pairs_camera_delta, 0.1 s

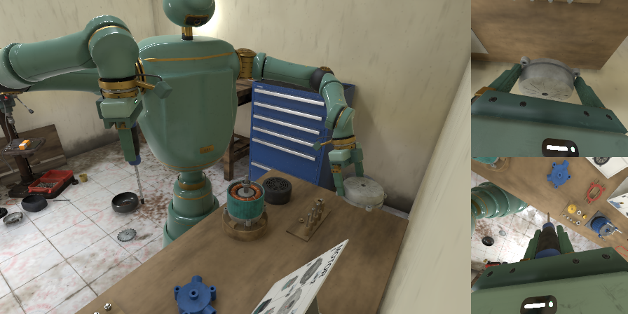R -217 -12 580, -1 88 47, 10 47 -88, 29. L 356 86 850, 23 96 18, 76 -29 58, 105. Base. Camera 676, 1 -88 -47

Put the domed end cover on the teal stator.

R: position x=+0 y=+0 z=+0 rotation rx=-0.1 ry=+0.0 rz=+0.0 grip=-10 | L: position x=-37 y=-30 z=-7 rotation rx=+0.1 ry=-1.2 rz=-0.5 grip=-20
